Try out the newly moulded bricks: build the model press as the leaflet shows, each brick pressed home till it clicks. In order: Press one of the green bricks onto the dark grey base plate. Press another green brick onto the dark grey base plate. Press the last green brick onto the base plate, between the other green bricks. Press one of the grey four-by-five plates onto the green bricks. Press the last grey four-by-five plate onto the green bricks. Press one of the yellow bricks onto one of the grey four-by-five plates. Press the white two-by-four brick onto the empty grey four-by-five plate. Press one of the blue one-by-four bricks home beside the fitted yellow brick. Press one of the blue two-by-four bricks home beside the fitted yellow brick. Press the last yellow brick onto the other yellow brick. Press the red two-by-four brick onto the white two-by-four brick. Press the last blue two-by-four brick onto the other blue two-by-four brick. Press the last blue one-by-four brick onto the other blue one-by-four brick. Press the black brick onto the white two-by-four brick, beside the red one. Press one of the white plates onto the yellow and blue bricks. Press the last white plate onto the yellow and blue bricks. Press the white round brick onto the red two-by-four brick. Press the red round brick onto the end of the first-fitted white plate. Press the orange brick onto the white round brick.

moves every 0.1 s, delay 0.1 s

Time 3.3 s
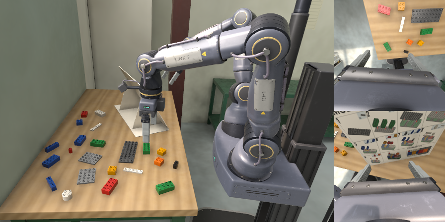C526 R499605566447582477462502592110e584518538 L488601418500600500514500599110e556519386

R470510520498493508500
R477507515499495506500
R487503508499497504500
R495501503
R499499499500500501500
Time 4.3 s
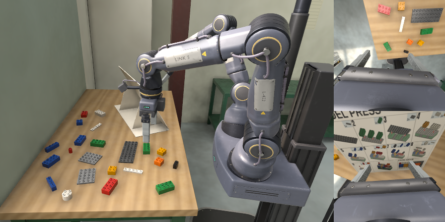C526 R486609574441575470455499589110e569524543 L489601418500600500514500599110e556519386

R462500527496500508500
R455500529496500510500
R454501529496500510500
R458501526496500510500e470538522
R461500524496501510500e473539520
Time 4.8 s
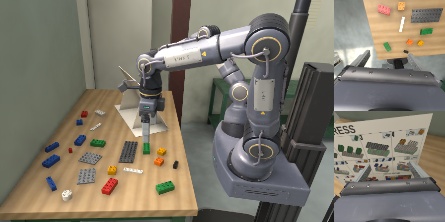C526 R463610589430562464454500589110e551542556 L489601418500600500514500599110e556519386

R468500519497501508500e480534516
R475500515498501506500
R485500509499500504500
R495499502499500502500
hold
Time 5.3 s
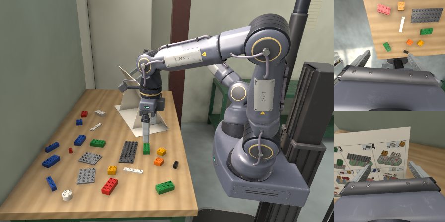C526 R451611595425554462454499589110e544554561 L489601418500600500514500599110e557519386

R501498499
L501500499500500500495
R506496498501500498500 L502503499500499500500
R515492496503500495500 L504509498500497500490
R525486494505500491500 L507515497500494500500
